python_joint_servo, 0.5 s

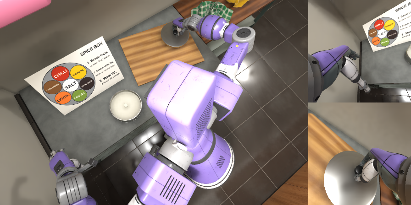R joints 109 95 -108 87 -108 29 -149, 421 -603 57, 0 0 -100, 91 -42 0, 12, tips 15 28 124, 15 65 125, 7 44 63, -10 42 56. L joints 48 83 15 134 84 -93 42, 391 317 325, 0 0 -100, -100 0 0, 96, tips 15 12 123, 21 -106 124, 4 -106 125, -13 -107 122. Torso joints 407. Base. Camera 180 131 1060, 9 -24 -97, -84 -54 5
right.servo_j([1.901, 1.661, -1.877, 1.526, -1.889, 0.506, -2.598])
right.gripper.move(0.012)
right.move_thumb(0.015, 0.028, 0.124)
right.move_index(0.015, 0.065, 0.125)
right.move_middle(0.007, 0.044, 0.063)
right.move_ring(-0.010, 0.042, 0.056)
left.servo_j([0.842, 1.455, 0.253, 2.339, 1.461, -1.618, 0.734])
left.gripper.move(0.096)
left.move_thumb(0.015, 0.012, 0.123)
left.move_index(0.021, -0.106, 0.124)
left.move_middle(0.004, -0.106, 0.125)
left.move_ring(-0.013, -0.107, 0.122)
torso.move(0.407)
base.move(0.000, 0.000, 0.000)

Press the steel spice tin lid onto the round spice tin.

right.servo_j([1.922, 1.697, -1.817, 1.582, -1.894, 0.590, -2.608])
right.gripper.move(0.000)
right.move_thumb(0.016, 0.042, 0.121)
right.move_index(0.017, 0.052, 0.121)
right.move_ring(-0.010, 0.041, 0.057)
left.servo_j([0.841, 1.452, 0.256, 2.339, 1.461, -1.620, 0.733])
